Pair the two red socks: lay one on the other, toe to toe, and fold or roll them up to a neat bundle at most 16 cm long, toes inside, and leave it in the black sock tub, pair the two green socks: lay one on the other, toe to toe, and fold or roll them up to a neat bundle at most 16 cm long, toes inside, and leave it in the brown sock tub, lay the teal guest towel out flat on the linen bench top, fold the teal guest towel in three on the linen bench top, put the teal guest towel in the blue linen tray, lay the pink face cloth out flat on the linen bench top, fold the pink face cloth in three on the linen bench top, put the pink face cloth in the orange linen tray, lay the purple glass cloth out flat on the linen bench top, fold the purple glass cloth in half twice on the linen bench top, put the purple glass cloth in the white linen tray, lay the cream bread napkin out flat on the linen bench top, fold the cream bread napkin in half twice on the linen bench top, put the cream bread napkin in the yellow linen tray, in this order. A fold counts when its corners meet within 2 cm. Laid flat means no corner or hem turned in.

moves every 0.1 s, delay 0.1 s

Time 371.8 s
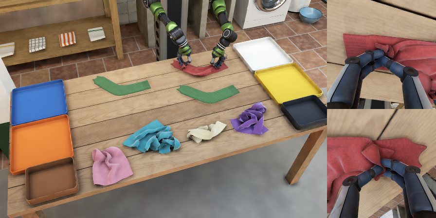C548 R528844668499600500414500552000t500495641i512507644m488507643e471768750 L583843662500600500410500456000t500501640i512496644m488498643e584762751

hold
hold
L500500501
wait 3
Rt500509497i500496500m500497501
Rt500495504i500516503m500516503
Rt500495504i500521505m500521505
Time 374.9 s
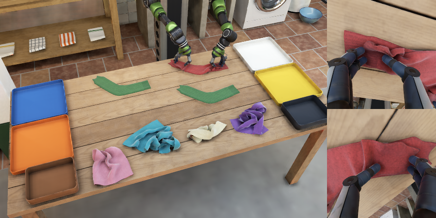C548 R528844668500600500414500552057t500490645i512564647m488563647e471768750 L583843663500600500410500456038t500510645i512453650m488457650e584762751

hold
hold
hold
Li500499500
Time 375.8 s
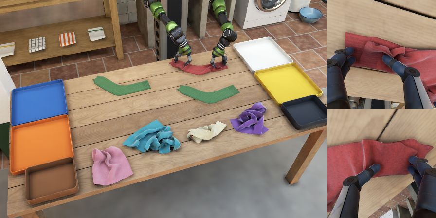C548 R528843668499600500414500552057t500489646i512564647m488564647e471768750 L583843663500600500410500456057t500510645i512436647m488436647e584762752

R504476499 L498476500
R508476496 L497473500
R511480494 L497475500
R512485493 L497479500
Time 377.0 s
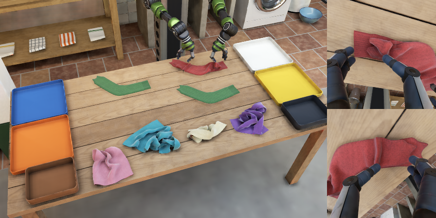C548 R532833666499600500414500552057t500489646i512564647m488564647e472768748 L582831662500600500410500456057t500510645i512436647m488436647e583763754

Lt500524503i500524503m500524503
Lt500527503i500524502m500524502
R500499501 Lt500528500i500524499m500524499
Lt500524498i500523498m500523498
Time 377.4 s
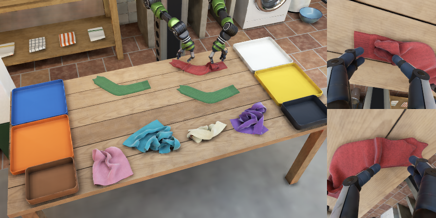C548 R532833666499600500414500552057t500489646i512564647m488564647e472768748 L582831662500600500410500456060t500535648i512458649m488459649e583763754

Lt500516497i500517498
Li500510499
hold
hold
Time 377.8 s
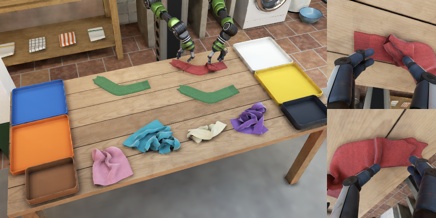C548 R532833666499600500414500552057t500489646i512564647m488564647e472768748 L582831662500600500410500456060t500555646i512477647m488478647e583763754

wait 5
Rt500483500i500489500m500489500
Rt500481501i500475503m500475503
Rt500481500i500476502m500476502
Rt500484500i500477500m500477500
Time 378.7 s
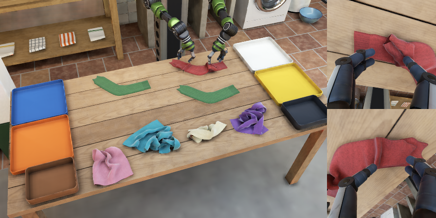C548 R532833666499600500414500552059t500478646i512554648m488554648e472768748 L582831662500600500410500456060t500555645i512478647m488478647e583763754

Rt500489499i500485498m500485498
Ri500490498
hold
hold
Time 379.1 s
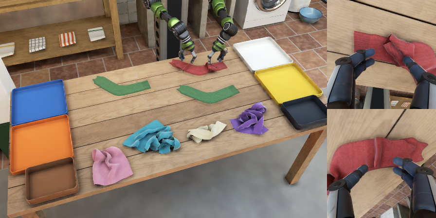C548 R532833666499600500414500552052t500462646i512531647m488531647e472768748 L582831662500600500410500456060t500555645i512478647m488478647e583763754

hold
R498503500 L500503502500502500500
R497506499500501500500 L500506503500504500500
R496511497 L500511504500506500500
R495515497500502500500 L500515505500508500500
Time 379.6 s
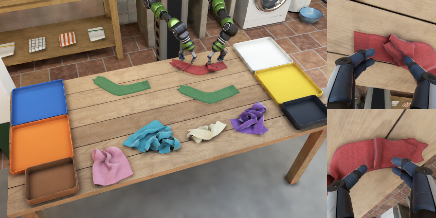C548 R532833665500600500415500552051t500461645i512529647m488530647e472768748 L582832662500600500409500458060t500555645i512478647m488478647e583763754

R496517497 L499518504500507500500
R497518499 L499520503500506500500
R499517500 L499521502
R499517501 L500520502
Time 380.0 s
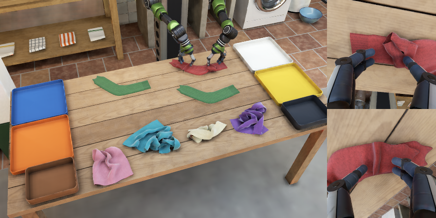C548 R531839664499600500415500553051t500461645i512529647m488530647e473768747 L582837663500600500406500465060t500555645i512478647m488478647e584762753

R499514501500500501500 L500516501500501499500
R499510501 L500512501
hold
hold
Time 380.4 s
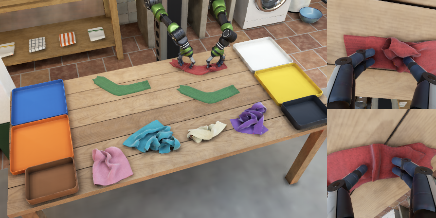C548 R530843664499600500415499553051t500461645i512529647m488530647e473768746 L582843664500600500406500467060t500555645i512478647m488478647e584761751

hold
hold
Ri500510500m500512500 L500502501
Ri500524500m500524500
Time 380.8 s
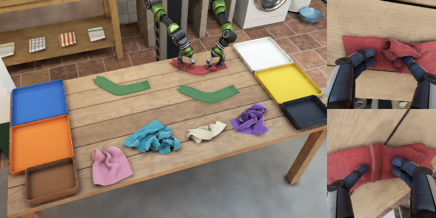C548 R530844664499600500415499553051t500461645i512529647m488530647e473768746 L582844663500600500406500467060t500555645i512478647m488478647e584761750

Ri500524500m500524500
Ri500521499m500521499
Ri500513499m500513499
hold
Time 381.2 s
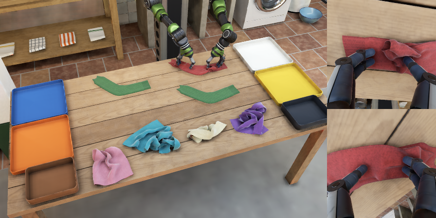C548 R530844664499600500415499553076t500461645i512554647m488554647e474768746 L582844663500600500406500467060t500556645i512478647m488478647e584761750

hold
hold
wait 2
Li500483500m500483500
Li500476502m500476502
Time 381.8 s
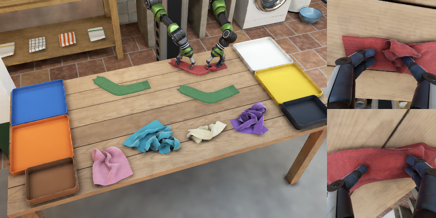C548 R530844664499600500415499553080t500461645i512558647m488559647e473768746 L582844663500600500406500467060t500556645i512478647m488478647e584761750

Li500476502m500476502
Li500479500m500479500
Li500483499m500483499
Li500486499m500485499
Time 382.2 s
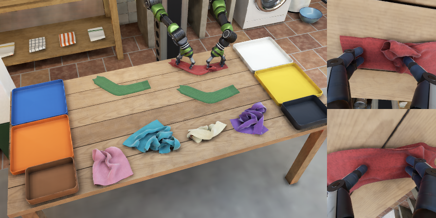C548 R530844664499600500415499553080t500461645i512558647m488559647e473768746 L582844663500600500406500467087t500555645i512451649m488451649e584761750

Li500490500m500489500
Li500492500m500491500
Li500493500m500492500
Li500492499m500492499
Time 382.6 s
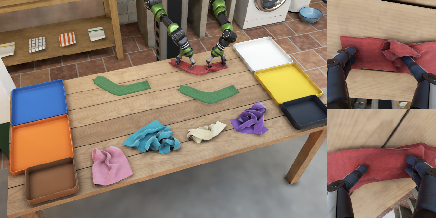C548 R530844664499600500415499553080t500461645i512558647m488559647e473768746 L582844663500600500406500467102t500555645i512437648m488436648e584761750

Li500492499m500492498
Li500492499m500493499
Li500495499
hold
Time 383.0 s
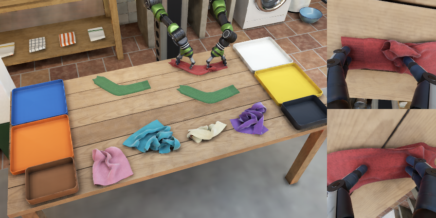C548 R530844664499600500415499553080t500461645i512558647m488559647e473768746 L582844663500600500406500467112t500555645i512426647m488426647e584761750

hold
Lm500501500
L500501502t500506501i500504500m500505500
L501497502t500506500i500512500m500512499
L501492502i500512500
L503485503t500495500i500500501m500499500
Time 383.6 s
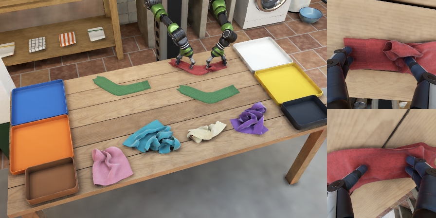C548 R530844664499600500415499553080t500461645i512558647m488559647e473768746 L582843664500600500406500467108t500560646i512434647m488435647e584761750

L504479503t500481500i500505502m500505502
L507476504t500502500i500503499m500503500
L510475505
L513476506
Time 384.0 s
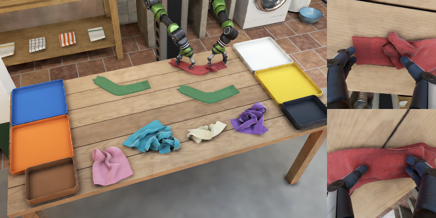C548 R530844664499600500415499553080t500461645i512558647m488559646e473768746 L584837664501600500406501467097t500553646i512440648m488439648e584762753

L514478506
L513482505i500499500
L510487504
L506492503
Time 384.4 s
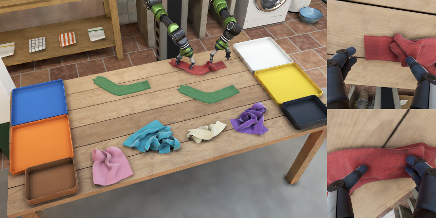C548 R530844664499600500415499553080t500461645i512558647m488559646e473768746 L588830666501600500406501467105t500561645i512439646m488439647e585763755

L503496502
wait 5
L499499500
hold
hold
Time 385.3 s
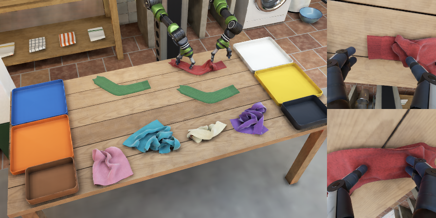C548 R530844664499600500415499553080t500461645i512558647m488559646e473768746 L589829666501600500406501467105t500561645i512439647m488439647e585763755

hold
R501494500t500504500i500496500m500495500 L507501504
R502487499t500505500i500488500m500488500 L514502507
R506481498500497500500i500488500m500488500 L521505510
R510480497500492500500t500505500i500488500m500488500 L523506510500499500500
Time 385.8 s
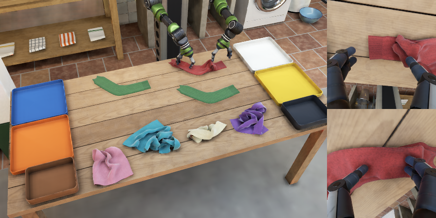C548 R531843664499600500415499553073t500464645i512554647m488554646e473768746 L591830667501600500406501467105t500561645i512439647m488439647e585763756

R516484494500486500500t500505500i500488500m500488500 L521507509500498500500
R521489492500482500500t500505500i500488500m500488500 L517506507
R527493490500479499500t500503500i500488500m500488500 L512506506500498500500
R531495489500478499500i500489500m500488500 L509506504
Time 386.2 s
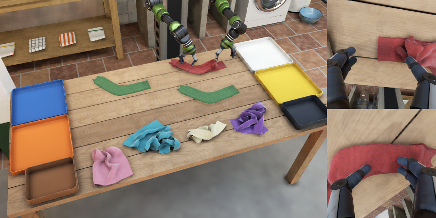C548 R535837662498600500410499543053t500470645i512539647m488539646e475768743 L597832670501600500406501465105t500561645i512439647m488439647e587763757

R534496488500477499500t500513497i500491499m500491499 L507506504500498500500
R535497488500477500500t500500501i500498500m500498500 L507506503499498500500
R535497488500477500500t500504499i500495499m500496499 L507506503499498501500
R533498490500477499500t500494501i500499500m500499500 L507507503500498501500
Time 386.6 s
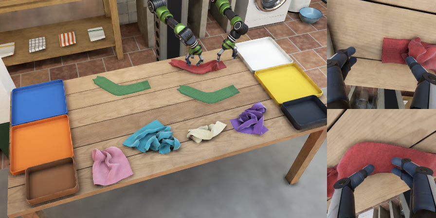C548 R545836658499600500402499519034t500477644i512529646m488529646e481768734 L600834671500600500407500464105t500561645i512439647m488439647e588763757

R528500492500479499500 L509507503500497500500
R522503494501480499500m500500501 L510508504500497500500
R516505497501484500500 L509507504500497500500
R510506498500488500500 L507506504500497500500
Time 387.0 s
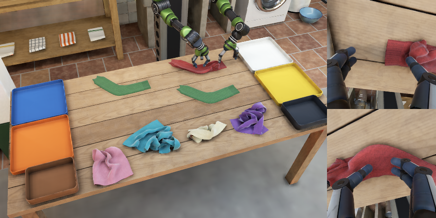C548 R555837656499600499400499495039t500472645i512527646m488528646e488766725 L603836671500600500408500461105t500561645i512439647m488439647e589763757

R506504500500492500500 L505503503
hold
R501500500
L500500501
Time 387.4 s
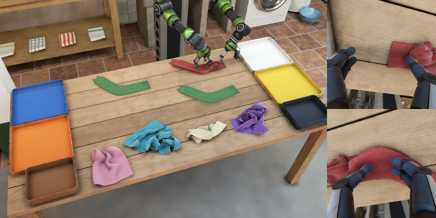C548 R558838655499600500401499484039t500472645i512528646m488528647e491765721 L605838672500600500409500459105t500561645i512439647m488439647e589763758

hold
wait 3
R499500501
R498500501
hold
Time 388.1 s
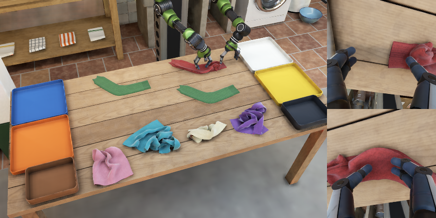C548 R558838655499600500401499483039t500472645i512528646m488528647e491765721 L605838672500600500409500459105t500561645i512439647m488439647e589763758

hold
hold
R500501501
R500504501
R500508500
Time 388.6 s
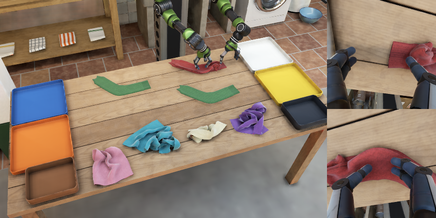C548 R558839655499600500401499483039t500472645i512528646m488528647e491765721 L605838672500600500409500459105t500561645i512439647m488439647e589763758

R500510500
R499511500
R499512501
R499510501
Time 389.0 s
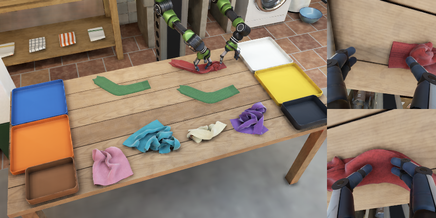C548 R558842655499600500401499483039t500472645i512528646m488528647e492765720 L605838672500600500409500459105t500561645i512439647m488439647e589763758

R500507501
hold
Ri500500501
hold
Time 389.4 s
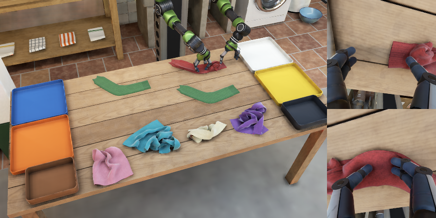C548 R558844655499600500401499483039t500472645i512528646m488528647e492765719 L605838672500600500409500459105t500561645i512439647m488439647e589763758

Rt500499501
R499502501
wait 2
Rt500498500 L500497501
L501494501
L503490502
Ri500501500 L505487502
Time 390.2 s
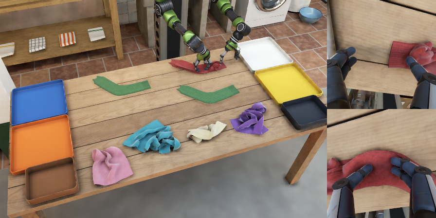C548 R558844655499600500401499483039t500472645i512528647m488528647e492765719 L605837672500600500409500459105t500561645i512439647m488439647e589763758

L506485503
Rm500499500 L506484503
L507484504
L507485504
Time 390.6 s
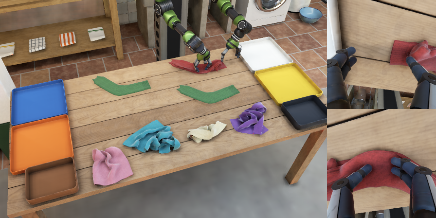C548 R558844655499600500401499483040t500471645i512528647m488528647e492765719 L607833673500600500409500459106t500562645i512439647m488439647e589764759

Rt500499501 L508485504
L509485505
Rm500501500 L510486505t500497501
Rt500502500 L509487505t500496501
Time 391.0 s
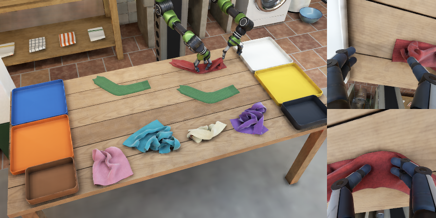C548 R558844655500600500401500483041t500468646i512528646m488526646e492765719 L609829674500600500409500459109t500565645i512439647m488439647e590764760

Rt500504500m500502500 L508489504t500495501
Rm500503500 L507491503t500493502
Rt500507499
Rt500509498 Lt500492502
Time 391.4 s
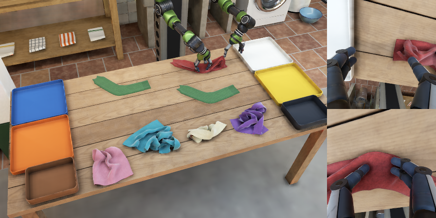C548 R559844655500600500401500483045t500465647i512528647m488527646e492765719 L612826675500600500409500459110t500566645i512439647m488439647e590764760

Rt500510498 Lt500491502
Rt500512498 Lt500490502
Rt500512498m500502501 Lt500489502
Rt500513498
Rt500514498 Lt500489501
Rt500515498 Lt500489501
Rt500515497 L500498500498500504500t500489501
Rt500515497m500501500 L498499499496500508500t500489501
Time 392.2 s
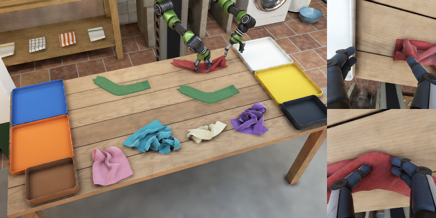C548 R559844655501600500401501483044t500467646i512528647m488529647e492765719 L612826675501600501409501459107t500563645i512439647m488439647e590764760

Rt500515497 L496501498494500512500
L494502497492500516500
Rt500514497i500499500m500500501 L492504496492500518500t500490502
L491504496491500519500
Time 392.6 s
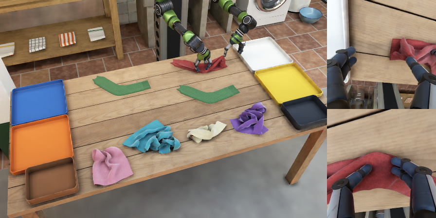C548 R559844655501600500401501483040t500471646i512528647m488529647e492765719 L610827675491600496409490459105t500561645i512439647m488439647e591764760

L490504496491500519500
L491504496491500519500t500494501
Rt500509498 L492503497492500517500t500496500
Rt500507499 L495502498494499513500t500498500
